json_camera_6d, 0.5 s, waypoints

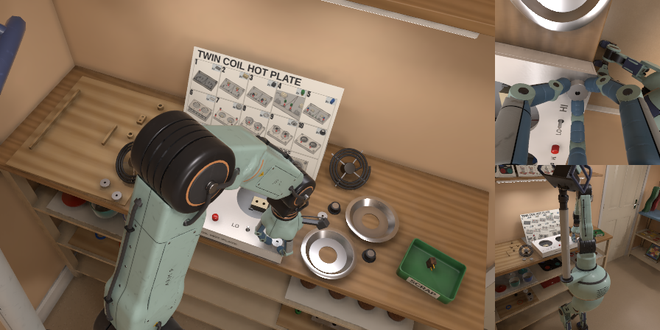R 73 186 1056, -5 60 80, -61 62 -50, 21, tips 0 -18 145, 16 10 146, -16 10 146. Base. Camera 1030, 5 -60 -80
{"arm": {"position": [0.073, 0.186, 1.056], "rotation": [0.789, 0.515, -0.334, -0.612, 0.616, -0.496], "gripper": 0.021, "thumb": [0.000, -0.018, 0.145], "index": [0.016, 0.010, 0.146], "middle": [-0.016, 0.010, 0.146]}, "base": [0.000, 0.000, 0.000]}

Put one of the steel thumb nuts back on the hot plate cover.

{"arm": {"position": [0.073, 0.184, 1.055], "rotation": [0.927, 0.326, -0.185, -0.372, 0.737, -0.564], "gripper": 0.032, "thumb": [0.000, -0.024, 0.146], "index": [0.021, 0.013, 0.147], "middle": [-0.020, 0.012, 0.146]}, "base": [0.000, 0.000, 0.000]}
